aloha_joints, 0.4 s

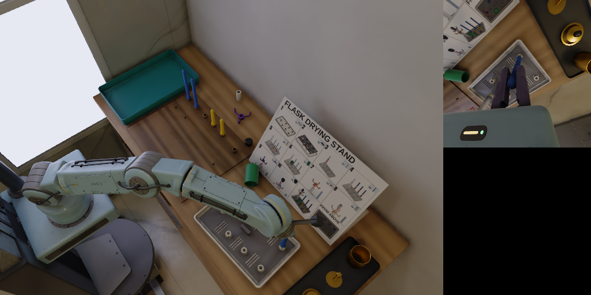R joints 44 62 -27 39 17 78 118, 556 -577 186, 35 -15 -92, -41 -91 -1, 11. Torso joints 512. Base. Camera 246 -743 1145, 29 45 -84, 80 -60 -5
[0.770, 1.076, -0.473, 0.672, 0.289, 1.363, 2.054, 0.16, 0.512, 0.000, 0.000, 0.000]

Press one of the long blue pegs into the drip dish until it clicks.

[0.767, 1.084, -0.465, 0.705, 0.309, 1.317, 2.053, 0.00, 0.512, 0.000, 0.000, 0.000]
